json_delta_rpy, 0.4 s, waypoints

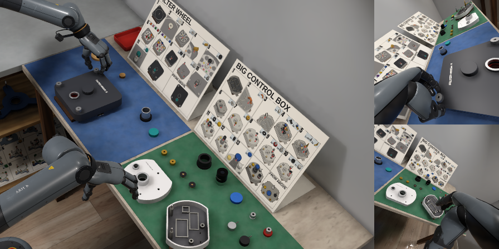R 464 -317 1095, 0 0 -100, 100 0 0, 96, tips 17 -13 122, 29 106 123, 6 107 125, -18 107 121. L 588 372 930, -1 1 -100, -77 64 1, 30, tips 17 -24 123, 26 -70 125, 6 -70 124, -13 -40 67. Base. Camera 291 -1117 2180, 30 64 -71, 93 -35 8

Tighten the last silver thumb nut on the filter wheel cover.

{"right": {"position": {"x": 0.4, "y": -0.2, "z": 0.1}, "rotation": {"roll": 0.0, "pitch": -0.1, "yaw": 0.0}}, "left": {"position": {"x": -1.3, "y": -1.9, "z": -0.2}, "rotation": {"roll": -0.4, "pitch": -0.5, "yaw": 27.5}, "thumb": {"thumb_x": -0.4, "thumb_y": -0.3, "thumb_z": 0.0}, "index": {"index_x": 0.4, "index_y": 0.0, "index_z": 0.0}, "middle": {"middle_x": 0.0, "middle_y": 0.3, "middle_z": 0.0}, "ring": {"ring_x": -0.2, "ring_y": -0.1, "ring_z": -0.8}}}
